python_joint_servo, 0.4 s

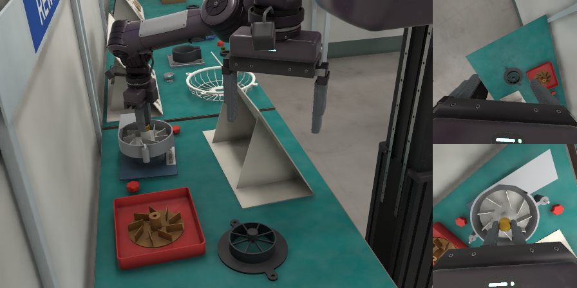R joints 45 -11 65 57 72 -43 94, 477 -405 899, 0 0 -100, -55 -84 1, 25. L joints 130 62 -124 136 -79 14 -145, 343 237 1208, 0 0 -100, 82 -57 0, 110. Torso joints 945. Base. Camera 562 795 1514, -20 -84 -50, -97 26 -4
right.servo_j([0.783, -0.184, 1.131, 0.998, 1.260, -0.750, 1.638])
right.gripper.move(0.025)
left.servo_j([2.272, 1.082, -2.159, 2.374, -1.379, 0.245, -2.531])
left.gripper.move(0.110)
torso.move(0.945)
base.move(0.000, 0.000, 0.000)

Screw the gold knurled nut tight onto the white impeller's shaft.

right.servo_j([0.797, -0.190, 1.158, 0.999, 1.256, -0.735, 1.714])
right.gripper.move(0.038)
left.servo_j([2.272, 1.084, -2.160, 2.373, -1.380, 0.245, -2.533])
